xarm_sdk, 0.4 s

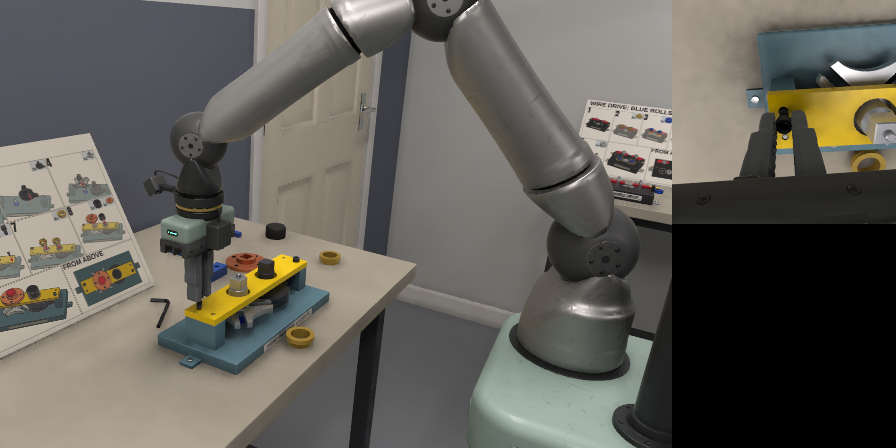R 547 193 964, 0 0 -100, -1 -100 0, 12. Camera 52 833 1360, 38 -86 -33, -90 -43 8
arm.set_servo_cartesian([547.4, 192.7, 963.7, -179.9, 0.2, -0.3])
arm.set_gripper_position(91)

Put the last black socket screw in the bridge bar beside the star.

arm.set_servo_cartesian([547.7, 192.6, 962.0, -179.9, 0.2, -0.4])
arm.set_gripper_position(59)
